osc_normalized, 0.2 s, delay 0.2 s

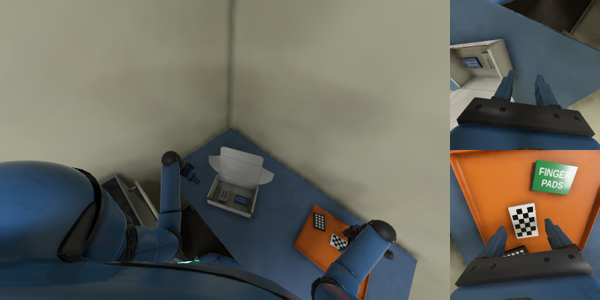R 405 -471 49, 1 0 -100, -96 29 -1, 79. L 458 312 131, 17 -26 -95, 36 91 -19, 44. Base. Camera 103 23 893, 61 19 -77, 30 -95 0

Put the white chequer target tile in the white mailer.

[0.001, 0.002, -0.054, 0.000, 0.000, 0.000, -0.68, 0.000, 0.000, 0.000, 0.000, 0.000, 0.000, 0.07, 0.000, 0.000, 0.000]
